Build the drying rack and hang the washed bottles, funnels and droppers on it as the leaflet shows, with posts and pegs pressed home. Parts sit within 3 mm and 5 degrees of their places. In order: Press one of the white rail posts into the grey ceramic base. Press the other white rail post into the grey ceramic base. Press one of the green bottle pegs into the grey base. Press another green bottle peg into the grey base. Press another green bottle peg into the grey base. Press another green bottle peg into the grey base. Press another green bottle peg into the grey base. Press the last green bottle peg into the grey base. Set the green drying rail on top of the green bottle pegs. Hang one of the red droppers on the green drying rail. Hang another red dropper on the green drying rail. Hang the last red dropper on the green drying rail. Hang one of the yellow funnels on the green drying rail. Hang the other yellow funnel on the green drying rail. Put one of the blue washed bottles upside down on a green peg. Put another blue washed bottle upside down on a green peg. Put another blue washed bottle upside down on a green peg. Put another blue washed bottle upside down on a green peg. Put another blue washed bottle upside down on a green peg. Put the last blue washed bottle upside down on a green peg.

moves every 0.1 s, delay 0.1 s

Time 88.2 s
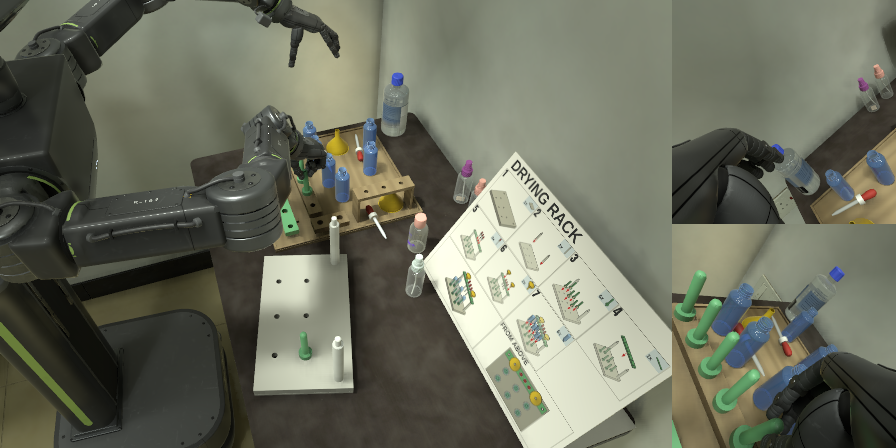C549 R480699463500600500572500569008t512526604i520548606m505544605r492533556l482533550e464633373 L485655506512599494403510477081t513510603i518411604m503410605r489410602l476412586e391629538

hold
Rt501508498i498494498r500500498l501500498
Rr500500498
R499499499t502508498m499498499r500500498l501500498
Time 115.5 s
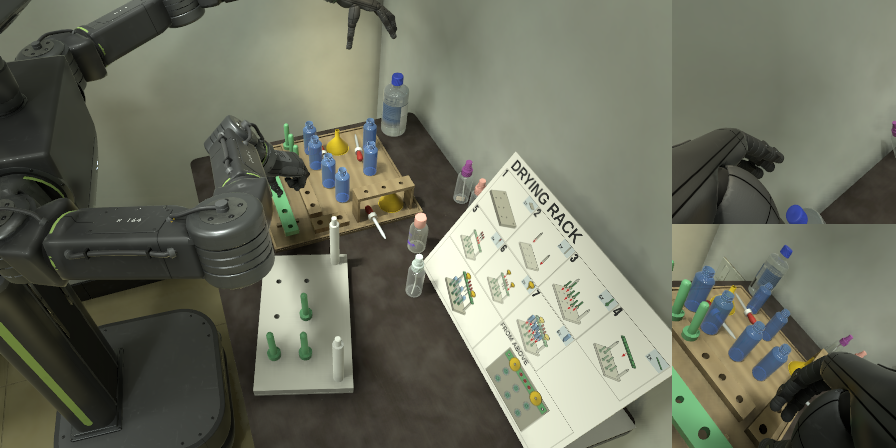C549 R471688443501600503586498551023t513522604i520556605m506556605r492534556l482533550e463626354 L516651518520595476403517484081t513510603i518411604m503410605r489410602l476412586e411632526

R499500558500504500500e497493565
R502502557499505500500e492494564
R504502555499505500500e490500560
R504503552499505500500e489513554
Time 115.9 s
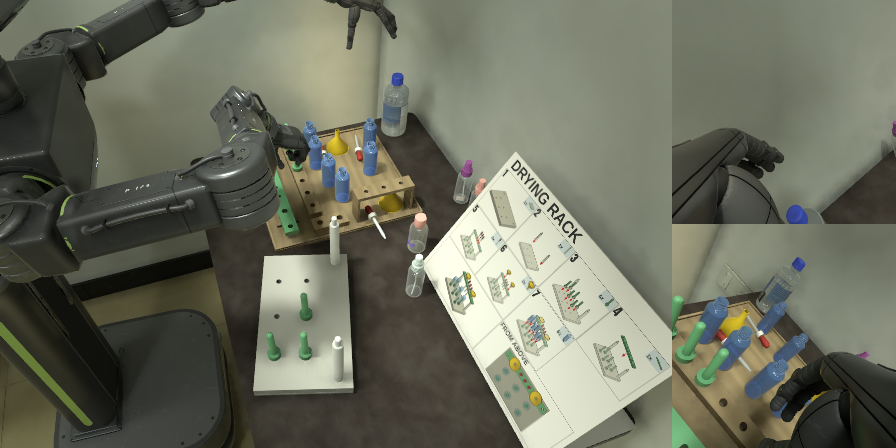C549 R471689463500600501588499547023t513522604i520556605m506556605r492534556l482533550e463625376 L516651518520595477403517484081t513510603i518411604m503410605r489410602l476412586e411631526

R504503545500505500500e490522544
R503504536500505500500e491527535
R502506526e493525524
R501508517e494522519
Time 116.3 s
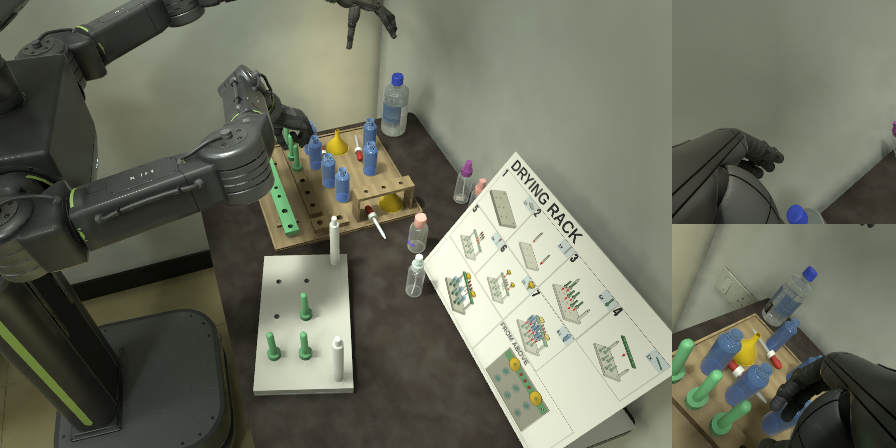C549 R472690478499600500591501541023t513522604i520556605m506556605r492534556l482533550e460630392 L516651518520595476403517484081t513510603i518411604m503410605r489410602l476412586e411631526

R501510510e496519512
R501512506e498519508
R501513505e497519506 Le502502498
R500515504e497520506
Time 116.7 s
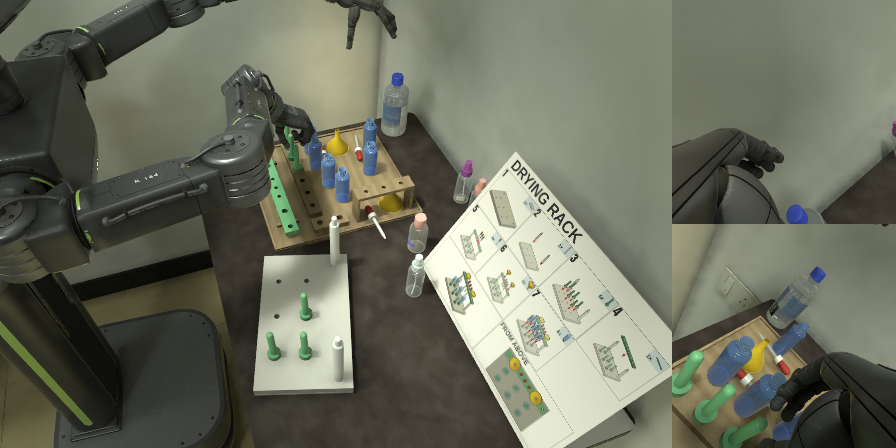C549 R473694482500600500591500541023t513522604i520556605m506556605r492534556l482533550e458636397 L516651518520595476403517484081t513510603i518411604m503410605r489410602l476412586e411632526

R500514503500500500500
R500512501
R499508500
hold
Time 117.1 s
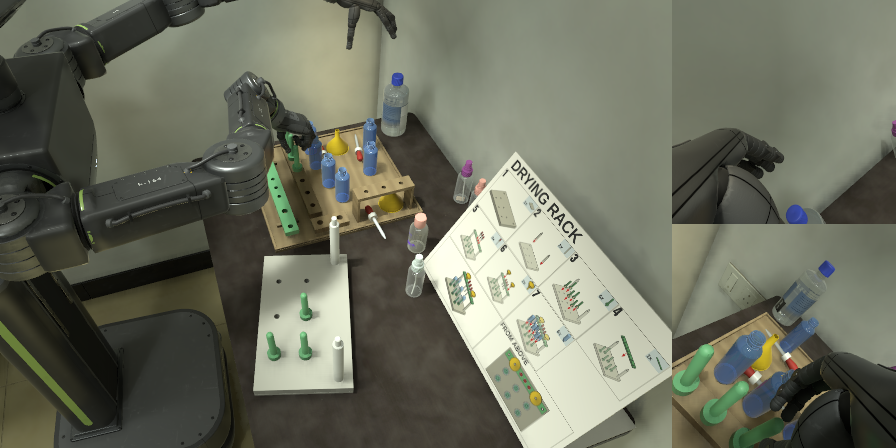C549 R473698484499600500591501541023t513522604i520556605m506556605r492534556l482533550e457642398 L516651518520595476403517484081t513510603i518411604m503410605r489410602l476412586e411631526

hold
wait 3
R500499498 L499498498
L498497497
hold
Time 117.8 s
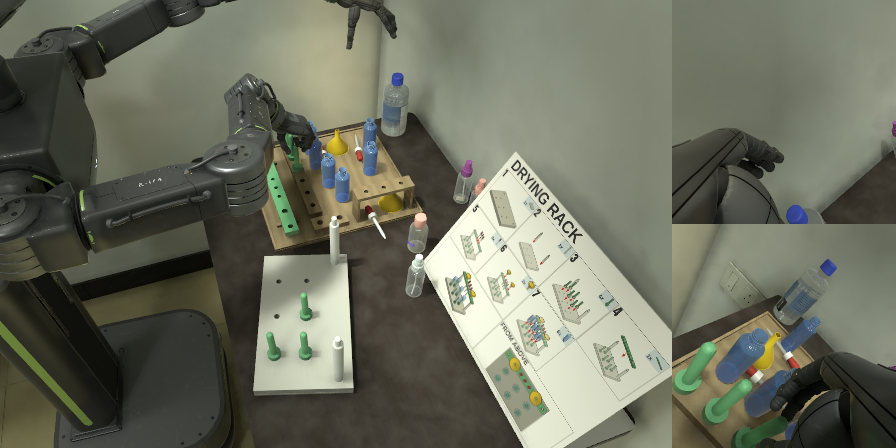C549 R473699484499600500591501541023t513522604i520556605m506556605r492534556l482533550e457642398 L516651518520595476403517484081t513510603i518411604m503410605r489410602l476412586e411631526

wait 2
L499499499
hold
Rt500502500i500498500m500497500
R498499498t500505500i500496500m500495500
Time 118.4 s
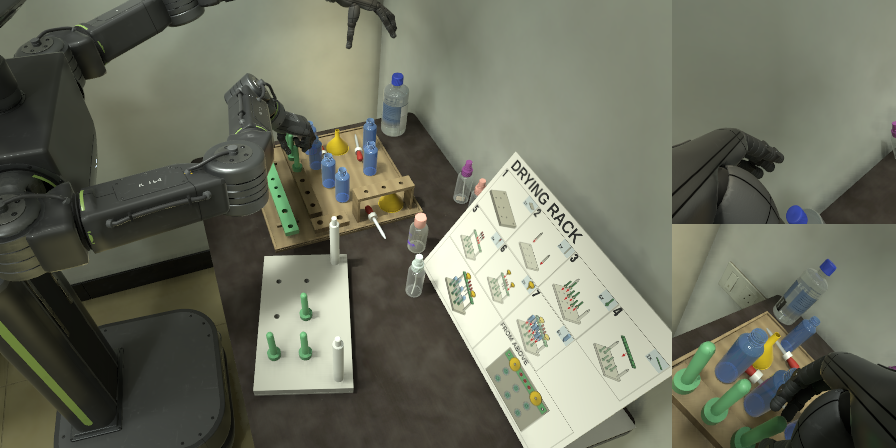C549 R473699483499600500591501541022t513522604i520556605m506556605r492534556l482533550e457642398 L516651517520595476403517484081t513510603i518411604m503410605r489410602l476412586e411631527

R497499498i500496500m500494500
Rt500504500i500495500m500494500
Rt500504500i500495500m500494500
Rt500504500i500495500m500494500
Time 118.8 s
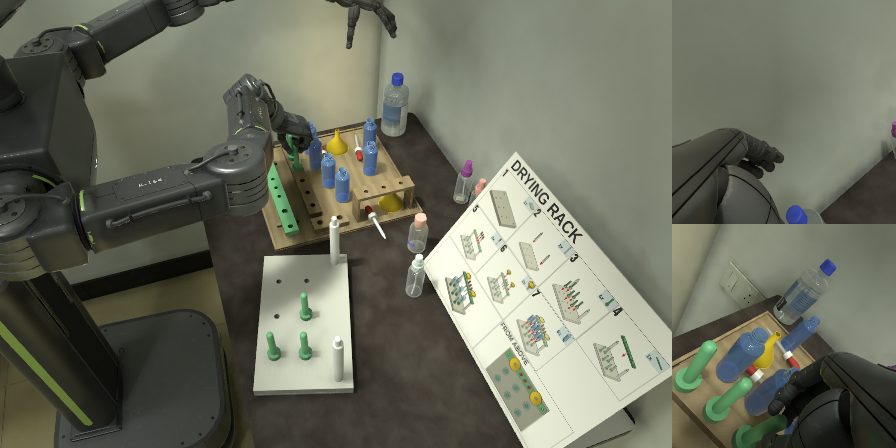C549 R472699483500600500591501541011t513527604i520551605m506549606r492534556l482533550e457642398 L516651517520595476403517484081t513510603i518411604m503410605r489410602l476412586e411631526

Rt500504500i500495500m500494499
Rt499500500i499497500m500498499
Rt500505498i499498499m499497498r500500499
Rt501511496i499497498m499496497r500500498l500500498
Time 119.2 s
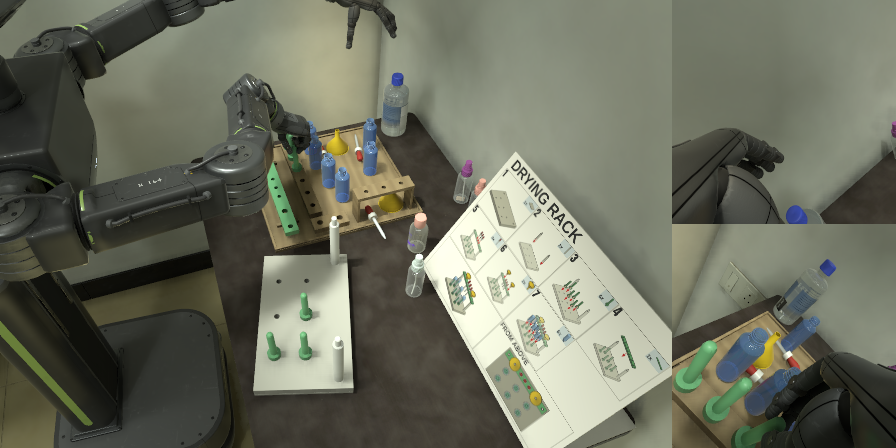C549 R472699483499600500591501541007t513527605i520547606m506546606r492534556l482533550e457642398 L516651517520595476403517484081t513510603i518411604m503410605r489410602l476412586e411631526

Rt502514495i499496498m499495497r500500497
Rt501512496i499495498l500500498
Ri498494498r500500498l501500498
Rt500507498i499495498m500497499r500500498
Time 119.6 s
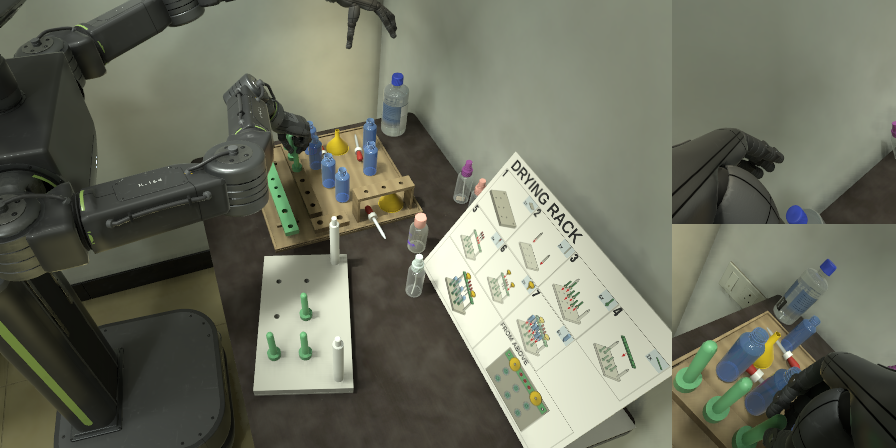C549 R472699483499600500591501541004t513530604i520548605m505545605r492534553l482533548e457642398 L516651517520595476403517484081t513510603i518411604m503410605r489410602l476412586e411631526

Rr500500498l500500498
Rr500500498l500500498
Rr500500498
hold
Rm500498499r500501498l500501498
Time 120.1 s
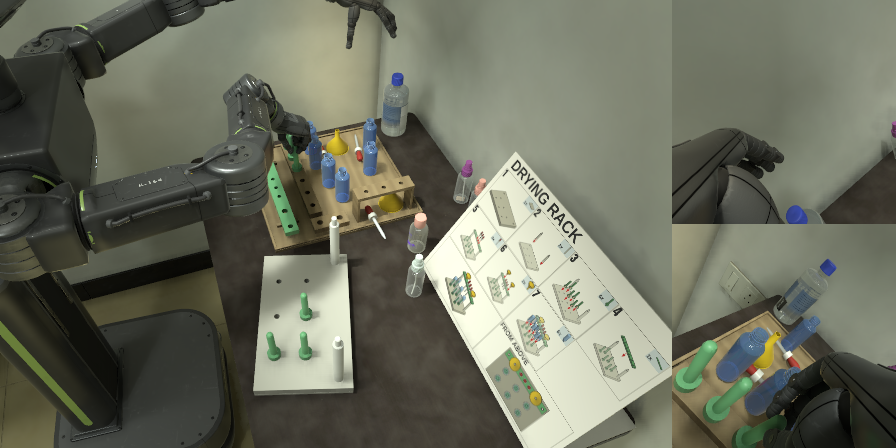C549 R472699483499600500591501541005t513529604i520548605m505545605r492533550l482533545e457642398 L516651517520595476403517484081t513510603i518411604m503410605r489410602l476412586e411631526

R499497499
R499494499
R499491499
R499489499
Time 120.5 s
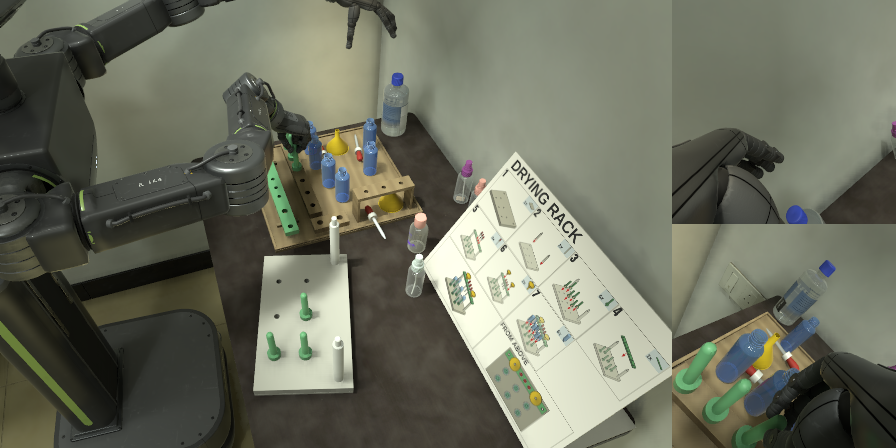C549 R472698483499600500591501541005t512529604i520548605m505545605r492534548l482534543e457642398 L516651517520595476403517484081t513510603i518411604m503410605r489410602l476412586e411631526

R498488497r500501499l500501500
R498486496
R497483492
R496480487
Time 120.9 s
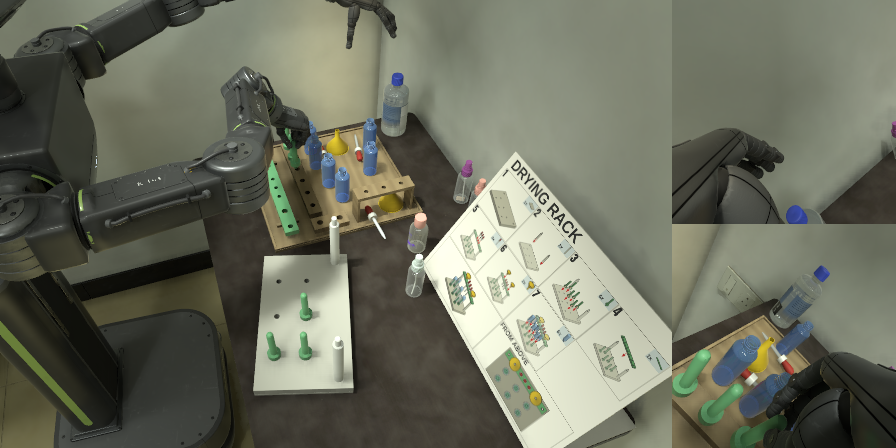C549 R472694483500600500591500541005t512529604i520548605m505545605r492535547l482535543e458640398 L516651517520595476403517484081t513510603i518411604m503410605r489410602l476412586e411631526

R495482478500498500500e509484479 Le502500498
R496487467501495500500e512484467
R497493455501491499500t501509497i498494498m500497499r500501500e515487453 Le502499498
R498496446501489499500t501510497m500496499e515492441
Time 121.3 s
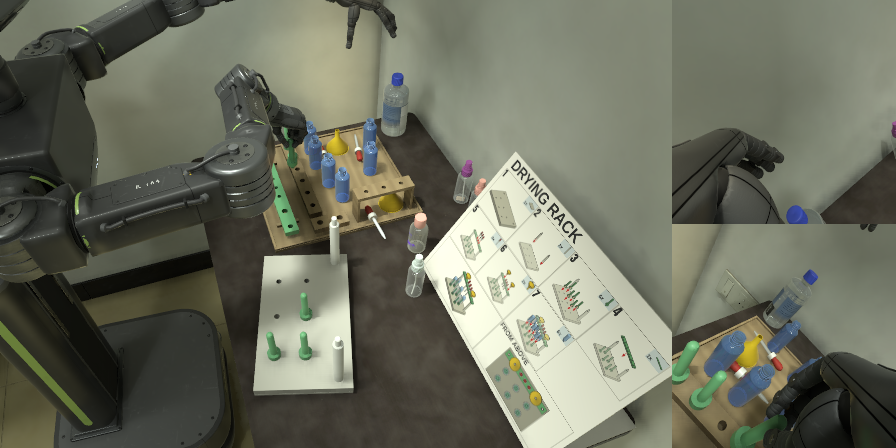C549 R471689475500600501590500544005t512529604i520548605m505545605r492535547l482535543e460636391 L516651517520595476403517484081t513510603i518411604m503410605r489410602l476412586e411631526

R498497441502488500500t501511497i498493498e512495435
R497500439502487500500m500496498l500500499e507498432
R496501439501487500500e503500431
R496501440501487500500r499500499e497500432
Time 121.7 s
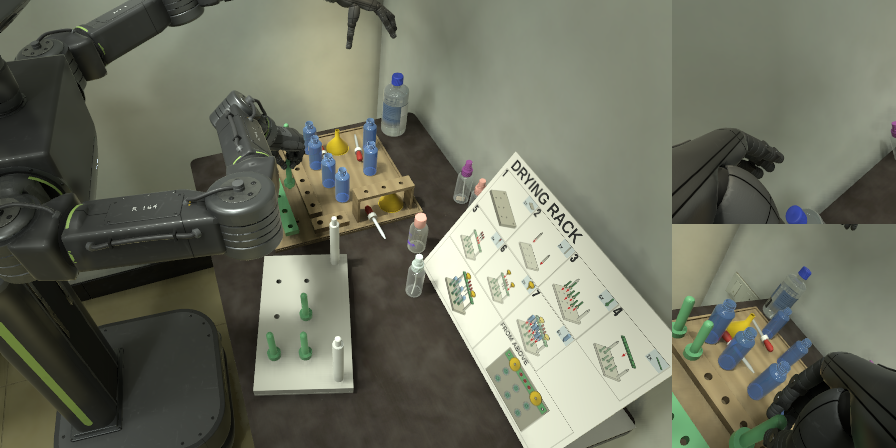C549 R471689456501600503583497556004t512530604i520548606m505545605r492536547l482535543e465633370 L516651517520595476403517484081t513510603i518411604m503410605r489410602l476412586e411631526

R496501441501488500500e492500433
R495502440501489500500e487502430
R496502439501489500500e481502430
R496501438501489500500e474500429
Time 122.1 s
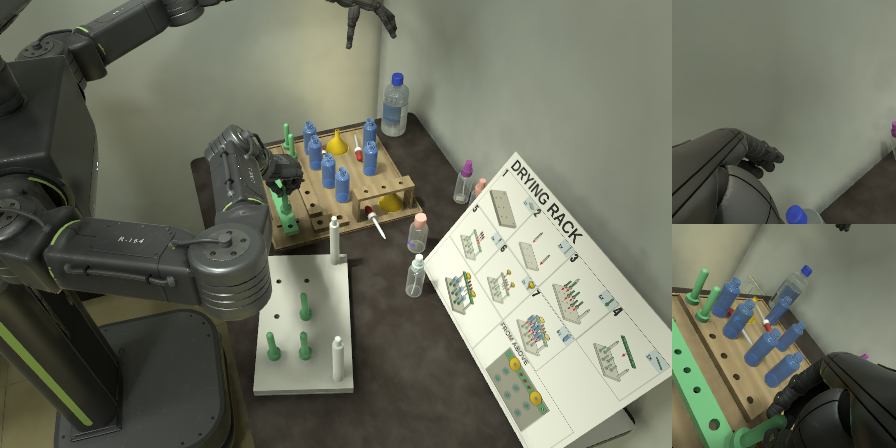C549 R470689437501600505574495567004t512530604i520548606m505545605r491536547l482535542e463633347 L516650517520595476403517484081t513510603i518411604m503410605r489410602l476412586e411631526

R497502438501489500500e468500430
R497501438501489500500
R498500439501489500500
R497501441501490499500
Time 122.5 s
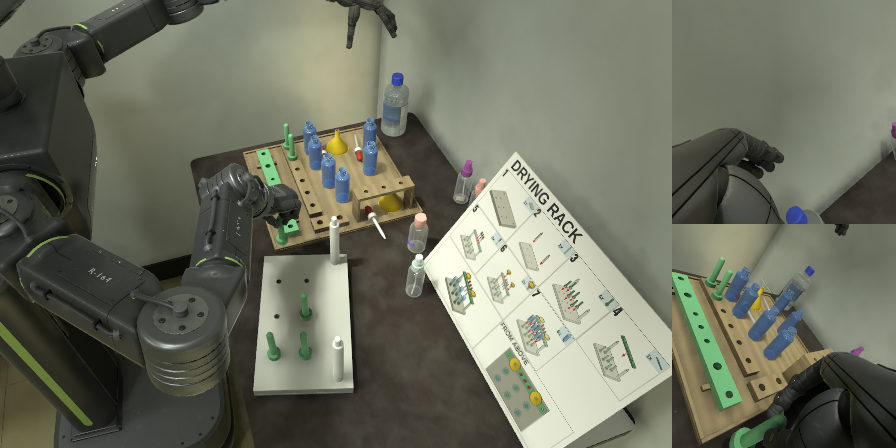C549 R469689416501600507565494575004t512530604i520548606m505545605r491536547l481535542e453634323 L516650517520595477403517484081t513510603i518411604m503410605r489410602l476412586e411630527

R498501444501493499500
R499502446
R499504449
R498504452
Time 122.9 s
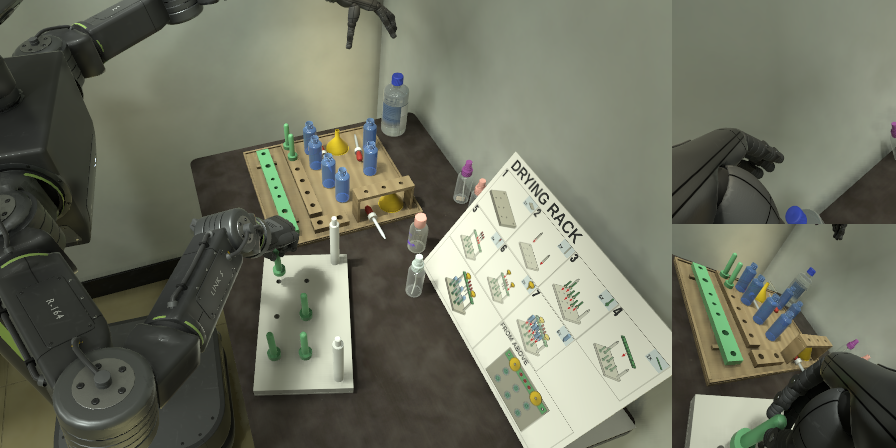C549 R469690397502600508559492580004t512530604i520548606m505544605r491536547l481535542e437635305 L516650517520595476403517484081t513510603i518411604m503410605r489410602l476412586e411630527

R498504458
R498504465
R499505475
R499506485
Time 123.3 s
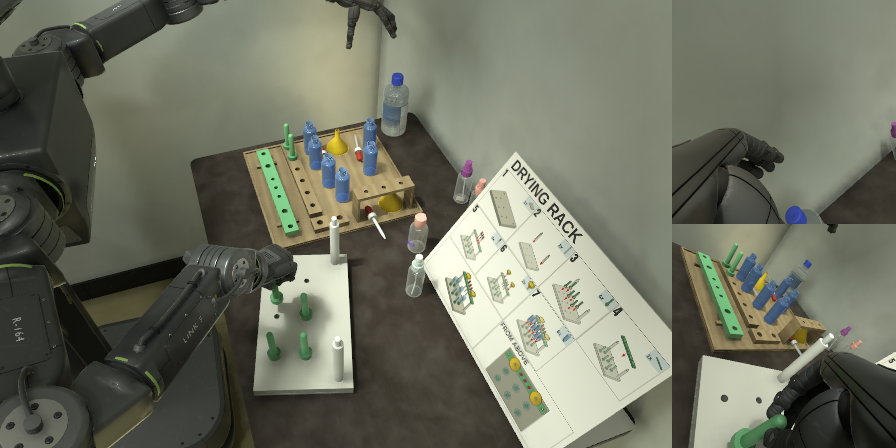C549 R468691384502600508559492580004t512530604i520548606m505544605r491536547l481535542e422636296 L516650517520595477403517484081t513510603i518411604m503410605r489410602l476412586e411630527

R499508493
R499508497i499492497m500497499
R499507499
hold
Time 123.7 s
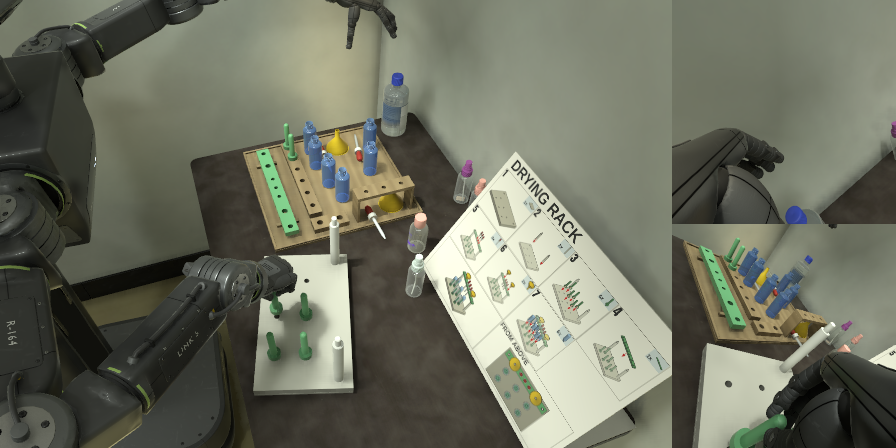C549 R468694381502600508559493580004t512530604i520548606m505545605r491536547l481535542e419637294 L516651517520595477403517484081t513510603i518411604m503410605r489410602l476412586e411630527

Rt501508497i498493497m500498499
Rt501506498i498494498
Rl500500501
Rt501507498m500499500
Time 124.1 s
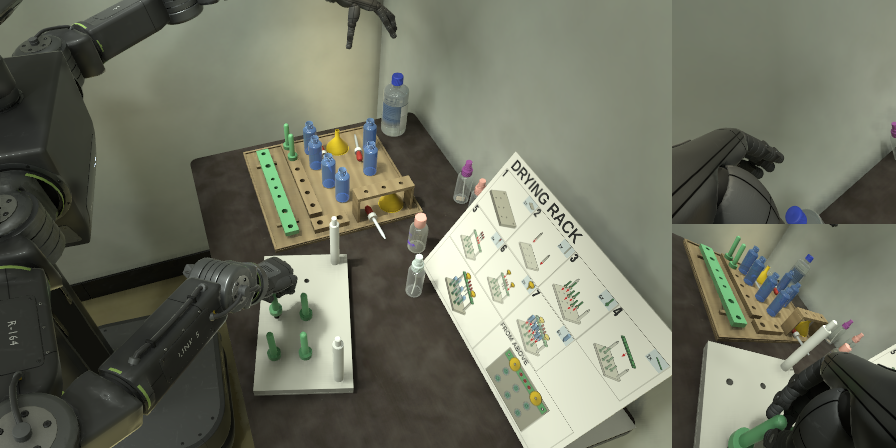C549 R468695381502600508559493580004t512530604i520548605m505545605r491536547l481535542e419637294 L516650517520595477403517484081t513510603i518411604m503410605r489410602l476412586e411630527

hold
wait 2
R499499501
hold
hold
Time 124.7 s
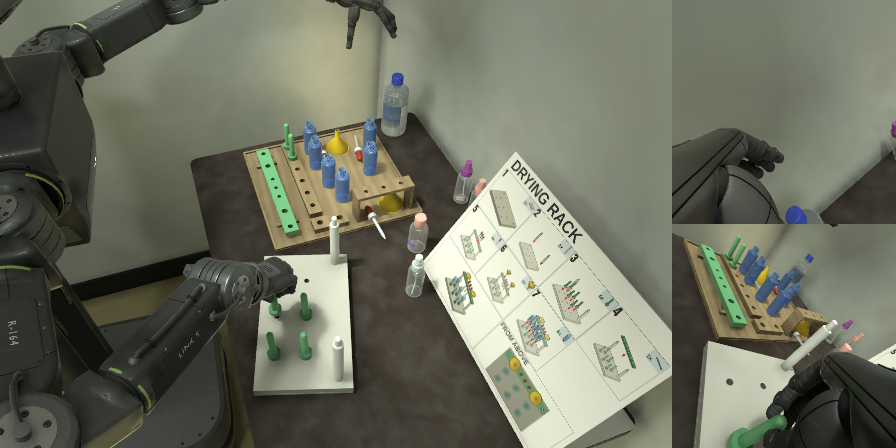C549 R468695381502600508559493580005t512530604i520548606m505545606r491536547l481535543e419637294 L516650517520595477403517484081t513510603i518411604m503410605r489410602l476412586e411630527

hold
R498501501497499498500
R497501502494500496500
R497501502
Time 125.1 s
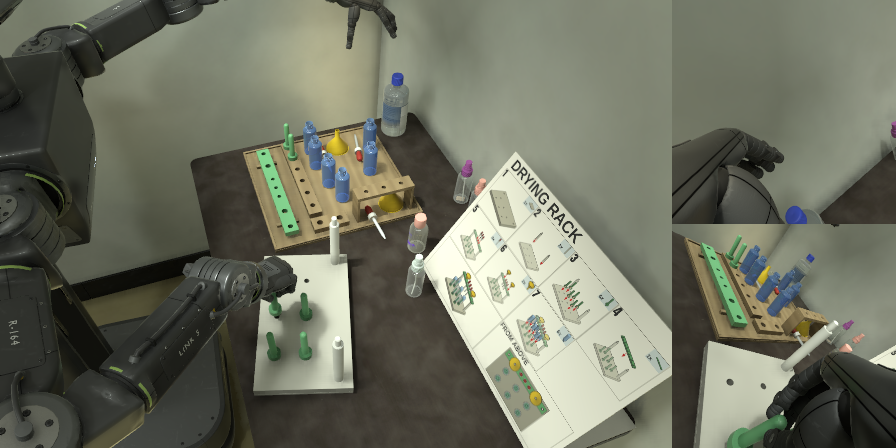C549 R468695381503600506559493581005t512530604i520548606m505545606r491536547l481535543e419637294 L516650517520595477403517484081t513510603i518411604m503410605r489410602l476412586e411630527

R498501502
hold
R499501500
R499501499
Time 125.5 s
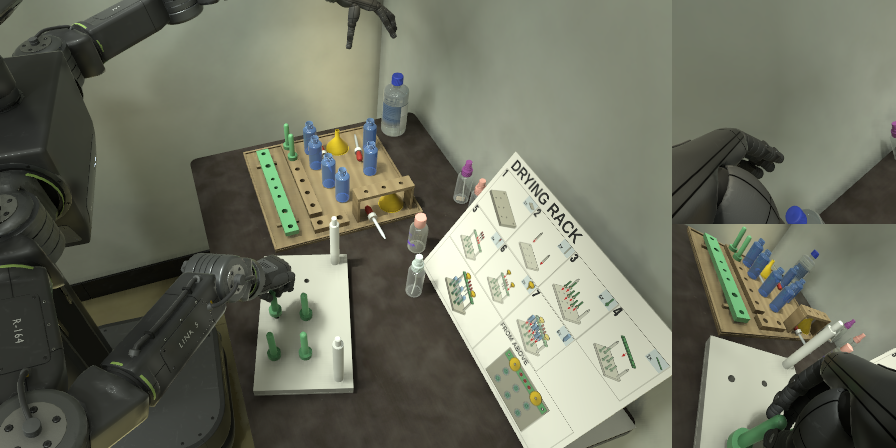C549 R468696382505600503559495581005t512530604i520548606m505545606r491536547l481535543e421637295 L516651517520595477403517484081t513510603i518411604m503410605r489410602l476412586e411630527

R499502500
R499503500
R499504500
hold
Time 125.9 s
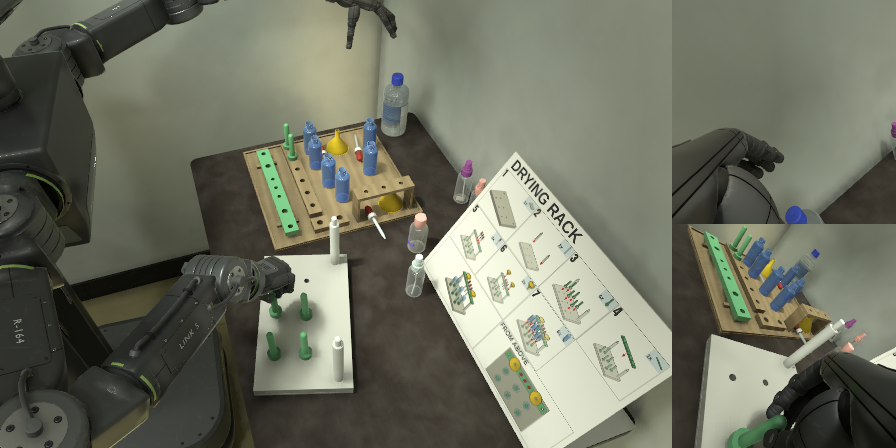C549 R468696382505600503559495581005t512530604i520548606m505545606r491536547l481535543e421637295 L516650517520595477403517484081t513510603i518411604m503410605r489410602l476412586e411630527

hold
hold
R499503499t502509497i499493497m500497498
R499505499t502510497i498492497
R500505499
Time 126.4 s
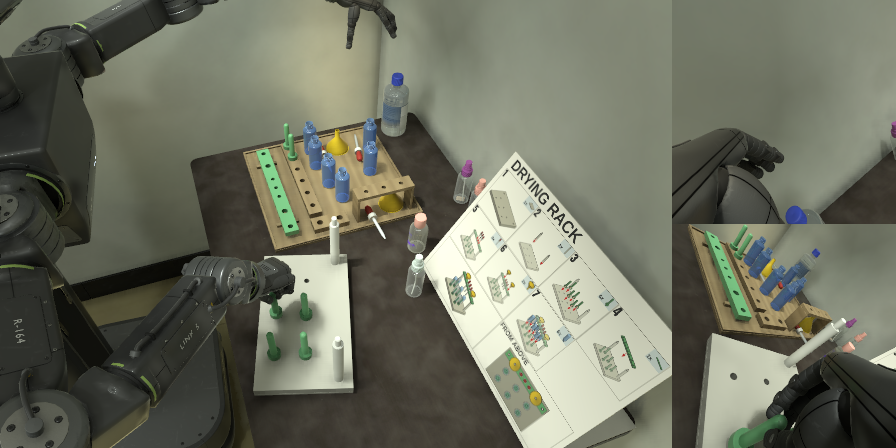C549 R468697381505600503559495581004t512530604i520548605m505545606r491536547l481535543e421638295 L516650517520595477403517484081t513510603i518411604m503410605r489410602l476412586e411630527

R500505500l501500500
R499505500
R499506500
R499507499
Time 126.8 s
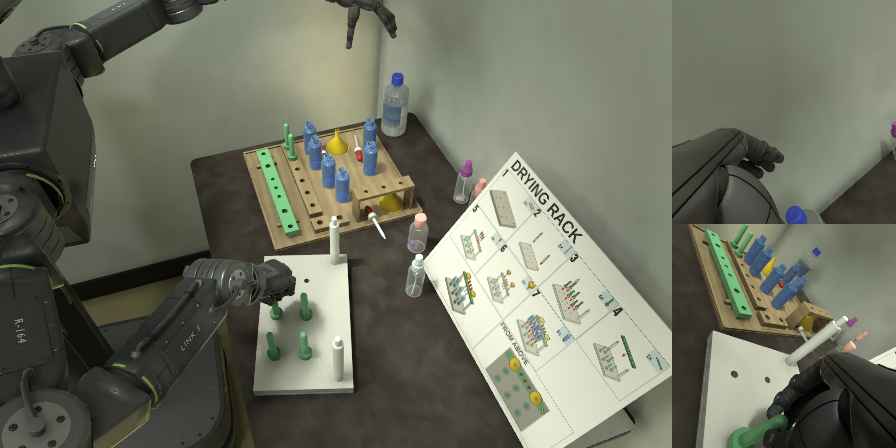C549 R468698381505600503559495581004t512530604i519548605m505544605r491536547l482535543e421638295 L516650517520595477403517484081t513510603i518411604m503410605r489410602l476412586e411630527

R499508499
R500508499
R500507499
hold
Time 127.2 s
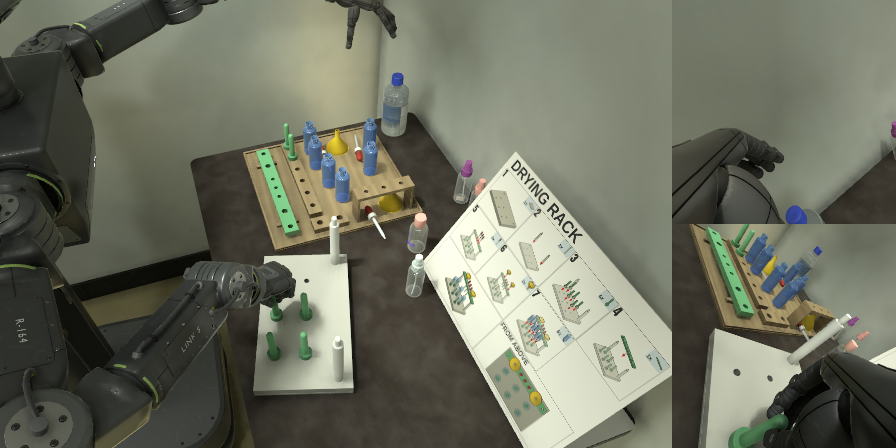C549 R468700381505600503559494581004t512530604i519548605m505544605r491536547l482535543e422638295 L516651517520595477403517484081t513510603i518411604m503410605r489410602l476412586e411630527

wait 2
R499502499
R499500500i499492497m500499500
R499498500
R499497500
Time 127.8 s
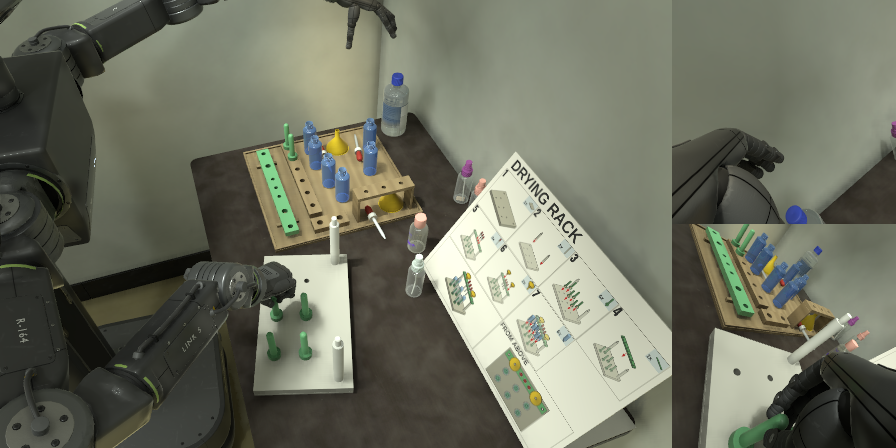C549 R468700381505600503559495581004t512530604i520548605m505544605r491536547l482535543e422638295 L516651517520595477403517484081t513510603i518411604m503410605r489410602l476412586e411630527

R499497500
R499497500t501509497i498493497
R499497500t501507498i498494498m500499500
Rt501508497i498493497
Rt501509497i499492497m500498499
Rt501510497m500497499
hold
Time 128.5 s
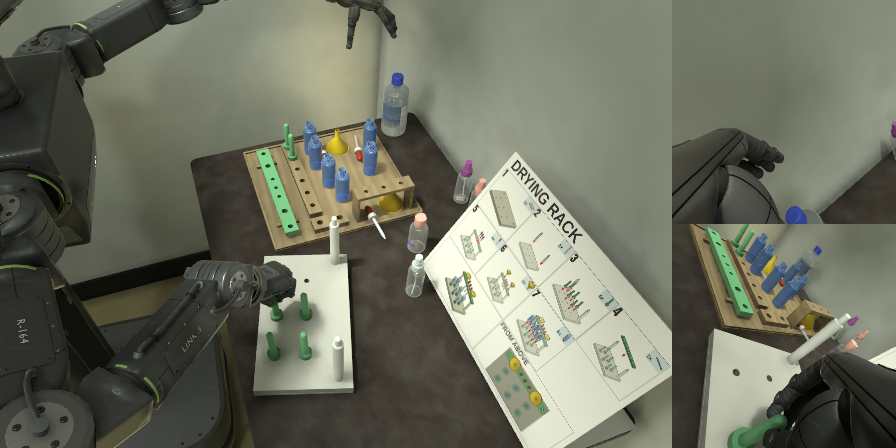C549 R468699381505600503559495581004t513530604i521548605m505545606r491536547l482535543e421638295 L516650517520595477403517484081t513510603i518411604m503410605r489410602l476412586e411630527

Rt501511497i498491497m500497499
Rt501506498i499495498m500498499
Rt500500499i499500500m500500499
Rt500499500i500501500m500501500
Rt500499500i500502500m500502500
Rt500498500i500502500m500503500
Rt500497500i500503500m500503500
Rt500492500i500507500m500512500r500499503l500499502
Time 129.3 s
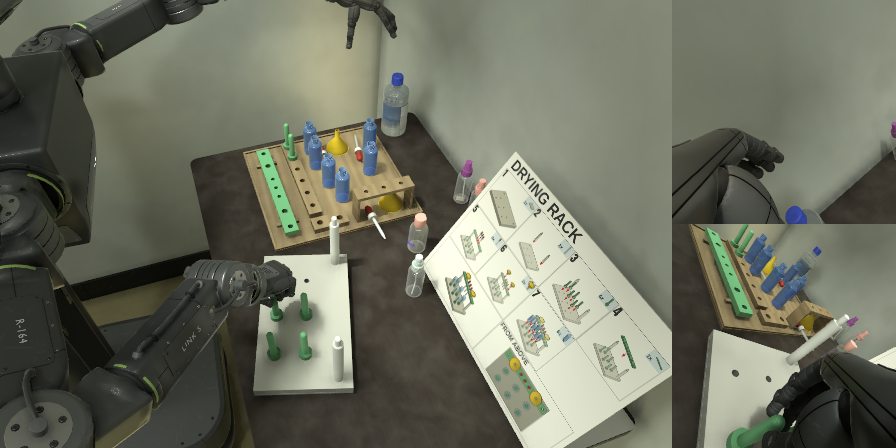C549 R468699381505600503559495581009t512528604i521550606m505547606r491536547l482535543e421638295 L516650517520595477403517484081t513510603i518411604m503410605r489410602l476412586e411630527

Rt500494500m500510500
Rt500497500i499504500r500499505l501498505
Rl500500503
Rl500500503
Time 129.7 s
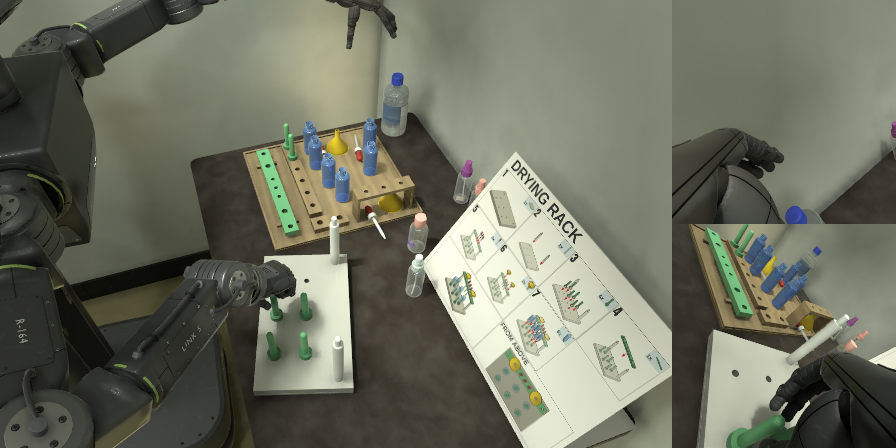C549 R468699381505600503559495581024t512521604i520557606m505557606r491535550l482534546e421638295 L516651517520595477403517484081t513510603i518411604m503410605r489410602l476412586e411630527

Rr500500502
R499497500
R499492500r500500502
R499485500l501500501
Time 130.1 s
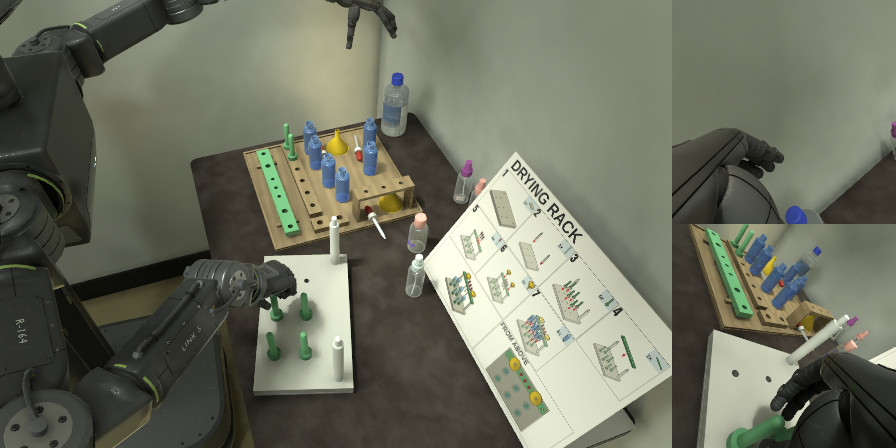C549 R468698381505600503559495581024t512521604i520557606m505558606r491534554l482534549e421638295 L516651517520595477403517484081t513510603i518411604m503410605r489410602l476412586e411630527

R499478502
R498477508r500499501
R498481519500501500500l500499501
R499487533499503501500
